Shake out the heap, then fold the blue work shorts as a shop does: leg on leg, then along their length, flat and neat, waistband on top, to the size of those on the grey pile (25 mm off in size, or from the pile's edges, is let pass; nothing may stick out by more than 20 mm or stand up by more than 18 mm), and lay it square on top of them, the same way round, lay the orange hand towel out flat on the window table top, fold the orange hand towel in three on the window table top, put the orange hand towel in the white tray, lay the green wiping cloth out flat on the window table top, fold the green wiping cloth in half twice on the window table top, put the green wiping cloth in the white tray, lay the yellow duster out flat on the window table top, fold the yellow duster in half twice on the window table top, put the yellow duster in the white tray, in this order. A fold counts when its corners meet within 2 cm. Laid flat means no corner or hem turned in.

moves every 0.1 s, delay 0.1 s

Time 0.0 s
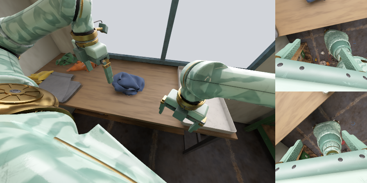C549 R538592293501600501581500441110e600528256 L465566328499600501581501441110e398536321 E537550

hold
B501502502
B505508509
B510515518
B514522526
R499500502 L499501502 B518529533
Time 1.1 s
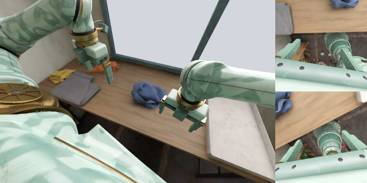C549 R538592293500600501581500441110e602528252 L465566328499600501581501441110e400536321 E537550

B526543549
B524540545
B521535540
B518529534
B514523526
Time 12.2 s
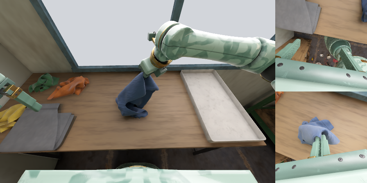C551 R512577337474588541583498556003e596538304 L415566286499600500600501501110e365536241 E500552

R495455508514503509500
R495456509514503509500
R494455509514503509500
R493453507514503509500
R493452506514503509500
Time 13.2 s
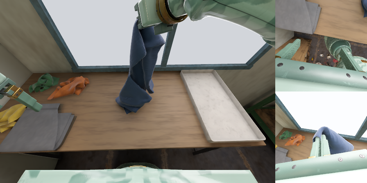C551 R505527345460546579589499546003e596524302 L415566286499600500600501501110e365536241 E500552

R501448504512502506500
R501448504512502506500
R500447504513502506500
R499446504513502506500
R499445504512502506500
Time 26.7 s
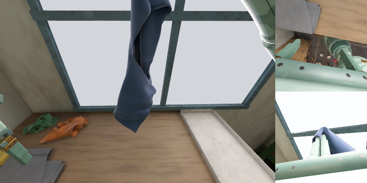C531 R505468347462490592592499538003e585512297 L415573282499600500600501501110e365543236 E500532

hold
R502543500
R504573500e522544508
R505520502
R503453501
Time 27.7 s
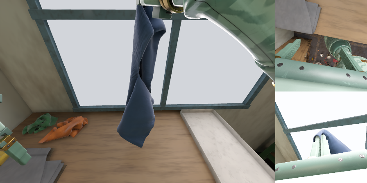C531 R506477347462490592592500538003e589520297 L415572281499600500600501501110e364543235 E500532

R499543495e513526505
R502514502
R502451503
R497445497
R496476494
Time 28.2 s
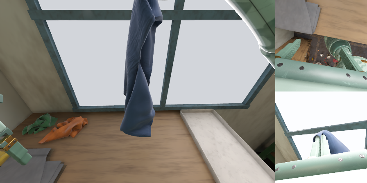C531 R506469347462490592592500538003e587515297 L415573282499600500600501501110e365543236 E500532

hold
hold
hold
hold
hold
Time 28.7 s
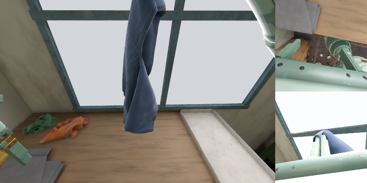C531 R506467347462490592592499538003e586512297 L415573282499600500600501501110e365543236 E500532

hold
hold
hold
hold
hold
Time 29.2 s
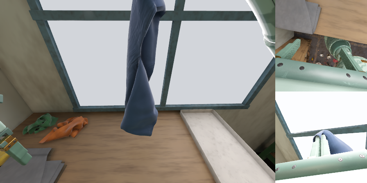C531 R506467347462490592592499538003e586512297 L415573282499600500600501501110e365543236 E500532

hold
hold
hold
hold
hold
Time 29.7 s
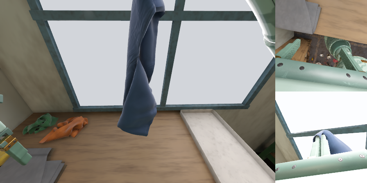C531 R506467347462490592592499538003e586512297 L415573282499600500600501501110e365543236 E500532

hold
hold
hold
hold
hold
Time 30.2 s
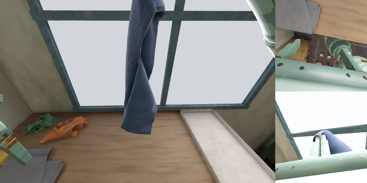C531 R506467347462490592592499538003e586512297 L415573282499600500600501501110e365543236 E500532

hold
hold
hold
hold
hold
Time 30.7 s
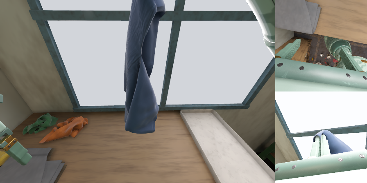C531 R506467347462490592592499538003e586512297 L415573282499600500600501501110e365543236 E500532

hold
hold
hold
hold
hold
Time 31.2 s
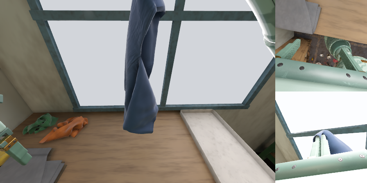C531 R506467347462490592592499538003e586512297 L415573282499600500600501501110e365543236 E500532

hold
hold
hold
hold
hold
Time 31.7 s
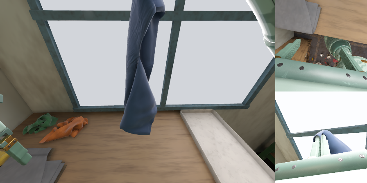C531 R506467347462490592592499538003e586512297 L415573282499600500600501501110e365543236 E500532

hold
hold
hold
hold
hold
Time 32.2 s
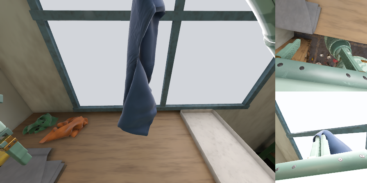C531 R506467347462490592592499538003e586512297 L415573282499600500600501501110e365543236 E500532

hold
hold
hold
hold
L501500504502503499500
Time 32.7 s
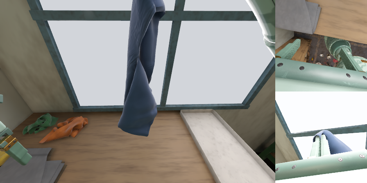C531 R506467347462490592592499538003e586512297 L415573282499600500600501501110e365543236 E500532

L502501510504506497500
L504501516505509495500
L505501520507512493496
L506502523509514493500
L506502523509514493500
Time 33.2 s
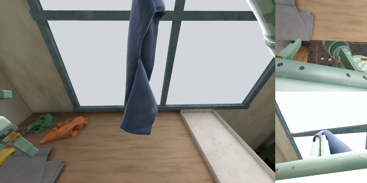C531 R506467347462490592592499538003e586512297 L417574289508599508599494485106e365543236 E500532

L506501524509514493500
L505501524509514492496
L506501523509513492500
L506501522509513493500
L506500521509514493500
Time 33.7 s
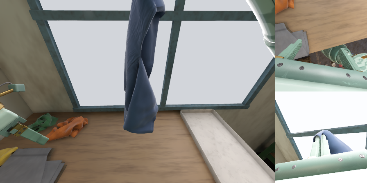C531 R506467347462490592592499538003e586512297 L420575302524595519590485459102e365545236 E500532

L506499521509514493497
L506500521508513493507
L505501521508513493500
L505502521509513493500
L506502520509513493497
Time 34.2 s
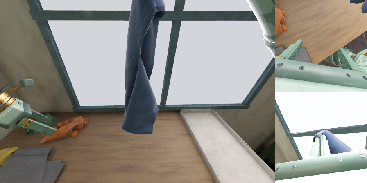C531 R506467347462490592592499538003e586512297 L422576314542587525574483435099e367555241 E500532

L507501520508513493500e511528517
L507500519508514493496
L507500520508514493500
L507501520508513493500
L506501520509513493500
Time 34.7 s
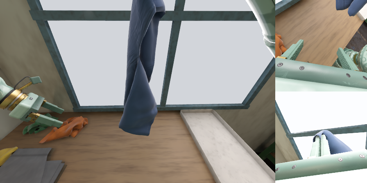C531 R506467347462490592592499538003e586512297 L426576325560577524552485416094e373568251 E500532

L505501520509513493496
L505500520508513493500
L505500520508513493500
L505500520508513493500
L505501519508512493500
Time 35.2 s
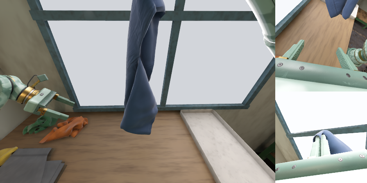C531 R506467347462490592592499538003e586512297 L428577336574564517528494404090e381575262 E500532

L505501515507510494500
L504500510505507496503
L502499505503504498500
L501499501501501500496
hold
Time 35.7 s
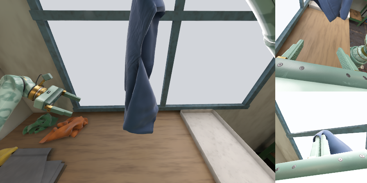C531 R506467347462490592592499538003e586512297 L430577342582557511513501401093e387576271 E500532

hold
hold
hold
hold
hold
L500499499
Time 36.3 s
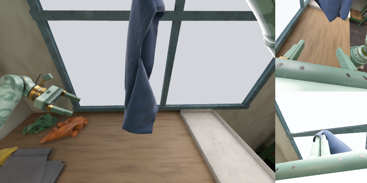C531 R506467347462490592592499538003e586512297 L430577342581557512514501401088e387576271 E500532

hold
hold
L500499499
hold
hold
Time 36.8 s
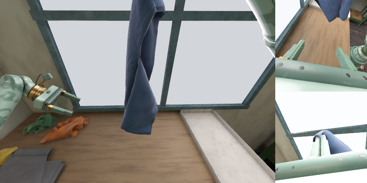C531 R506467347462490592592499538003e586512297 L430577342581557512514501401088e387576271 E500532

hold
hold
hold
hold
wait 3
R500497498501497500500 L499499498500500499500
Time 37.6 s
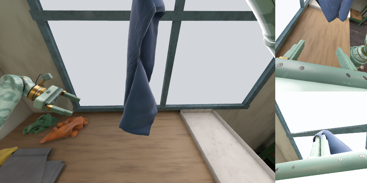C531 R506467347462490592592499538003e586512297 L430577342581557512514501401088e387576271 E500532

R499495497501494501500 L499499497500500498503
R500494495501491501500 L499499495500500498500
R500492494501489501500 L499498495501501497495e500505497
R500491494501487501500e512504497 L499499494501501497500
R500491494501486502500 L500500494500501497497
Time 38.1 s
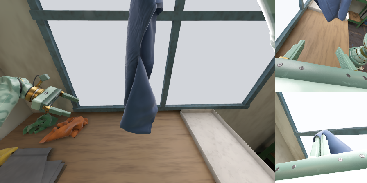C531 R505464345449489585586500551003e589514296 L429577340583554512513501401086e387577269 E500532

R500491494501486502500 L500498494500500497500
R499490494501487501500 L500499494500500496500
R499490494501487501500 L499499494500501496500
R499490493501487501500 L499499494501501497500
R500491493501487502500 L499498494501501497500
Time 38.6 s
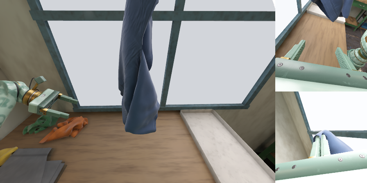C531 R505460342430487570571501571003e594517296 L429577337587548511513500401085e386579266 E500532

R501491492501487502500 L499497493500501496503
R501490493501486501500 L499498493500501496500
R500489492501486501500 L499499494500500497496
R500490492501487502500 L499499494500500497500
R501491492501487502500 L499499494500501497500
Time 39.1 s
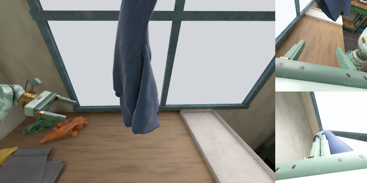C531 R505455339415485551551501586003e594519296 L428576334590543511512500401082e385581263 E500532

R502491493501487502500 L499499494501501497500
R502491494501487502500 L499499494501501496500
R502491493501486501500 L499499494500500496500
R502490492501486501500 L499499495500500497500
R502490492500487502500 L499498495500501497503
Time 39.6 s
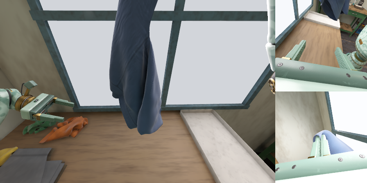C531 R506451335406482528529501596003e590521299 L428576331592537510511500401082e385583260 E500532

R502491493500487502500 L499498494500501496497
R502491493501487501500 L498499494500501496500
R502490492501487501500 L498499494501501497500
R502490492501487502500 L499499494501500497500
R502491492501487502500 L500498494500500497500
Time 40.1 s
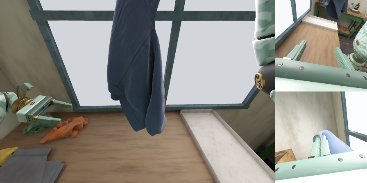C531 R508446332402480505505500600003e582520301 L427575329594531509510501400079e384584258 E500532

R502491493500487501500 L499498494500501496500
R502490493500488501500 L499499494500501497500
R501491493501490501500e483490498 L499499495500500497503
R501494494501493501500 L499499497
R500497497500496501500 L500500498500501499495
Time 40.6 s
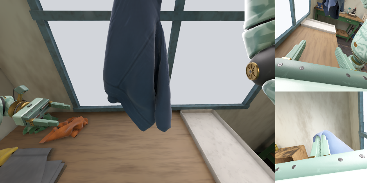C531 R509442329404478484484499599003e573514300 L427575326596526509510500400082e384586255 E500532

Le502503502
hold
hold
R500498498
hold
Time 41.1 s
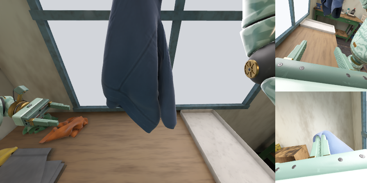C531 R509442328404478482482499598003e572513300 L427575326596525508509500400077e384586255 E500532

hold
hold
hold
hold
hold
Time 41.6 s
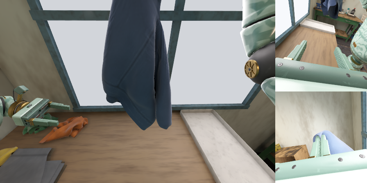C531 R509442328404478482482499598003e572513300 L427575326596525508509500400077e384586255 E500532

hold
hold
hold
hold
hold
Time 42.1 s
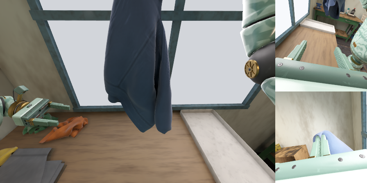C531 R509442328404478482482499598003e572513300 L427575326596525508509500400077e384586255 E500532

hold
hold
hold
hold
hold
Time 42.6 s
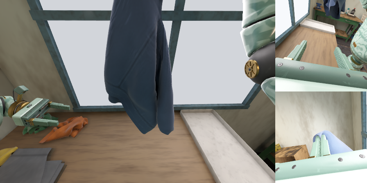C531 R509442328404478482482499598003e572513300 L427575326596525508509500400077e384586255 E500532

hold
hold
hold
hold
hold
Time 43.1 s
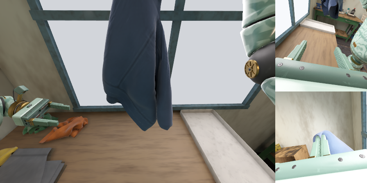C531 R509442328404478482482499598003e572513300 L427575326596525508509500400077e384586255 E500532

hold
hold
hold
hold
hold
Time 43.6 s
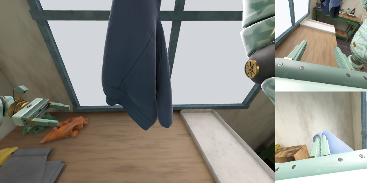C531 R509442328404478482482499598003e572513300 L427575326596525508509500400077e384586255 E500532

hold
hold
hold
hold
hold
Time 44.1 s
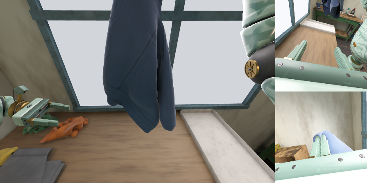C531 R509442328404478482482499598003e572513300 L427575326596525508509500400077e384586255 E500532

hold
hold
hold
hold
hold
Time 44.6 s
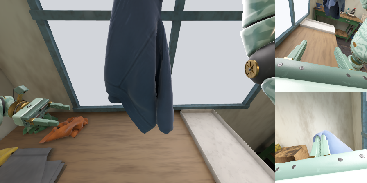C531 R509442328404478482482499598003e572513300 L427575326596525508509500400077e384586255 E500532

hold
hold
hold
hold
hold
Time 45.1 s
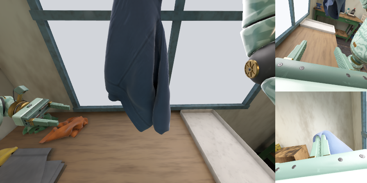C531 R509442328404478482482499598003e572513300 L427575326596525508509500400077e384586255 E500532

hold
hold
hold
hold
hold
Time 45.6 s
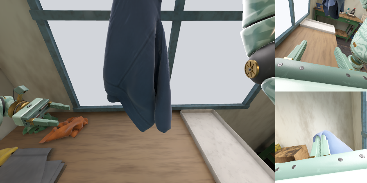C531 R509442328404478482482499598003e572513300 L427575326596525508509500400077e384586255 E500532

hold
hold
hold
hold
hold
